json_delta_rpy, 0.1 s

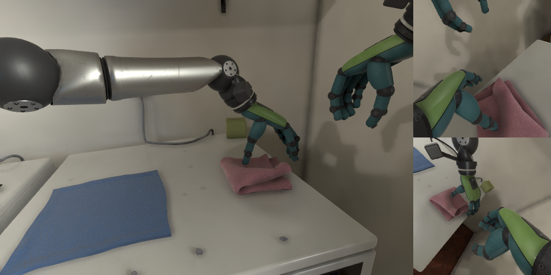R 723 -84 157, 0 1 -100, 56 83 1, 42, tips 15 18 124, 21 76 125, 4 75 125, -13 76 122, -27 78 109. L 725 68 45, 0 -1 -100, -64 77 0, 96, tips 15 12 123, 21 -103 125, 4 -105 126, -13 -105 122, -29 -103 103. Camera 254 -90 269, 77 55 -33, 56 -82 -6

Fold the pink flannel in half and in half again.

{"left": {"position": {"x": 1.7, "y": -3.2, "z": 6.9}}}
